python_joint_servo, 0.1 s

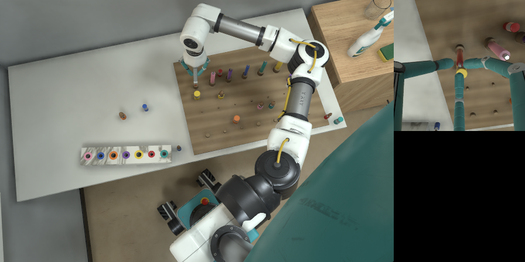R joints 71 63 -72 96 -99 92 8, 506 -316 125, -1 0 -100, -92 -40 0, 17, tips 0 -17 198, 12 7 197, -12 7 197. Torso joints 386. Base. Camera 91 1 1212, 20 -16 -97, -62 -79 0
arm.servo_j([1.243, 1.091, -1.248, 1.679, -1.728, 1.603, 0.146])
arm.gripper.move(0.017)
arm.move_thumb(0.000, -0.017, 0.198)
arm.move_index(0.012, 0.007, 0.197)
arm.move_middle(-0.012, 0.007, 0.197)
torso.move(0.386)
base.move(0.000, 0.000, 0.000)

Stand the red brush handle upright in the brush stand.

arm.servo_j([1.203, 1.090, -1.260, 1.668, -1.753, 1.551, 0.140])
arm.gripper.move(0.028)
arm.move_thumb(0.000, -0.022, 0.199)
arm.move_index(0.019, 0.011, 0.199)
arm.move_middle(-0.019, 0.011, 0.199)
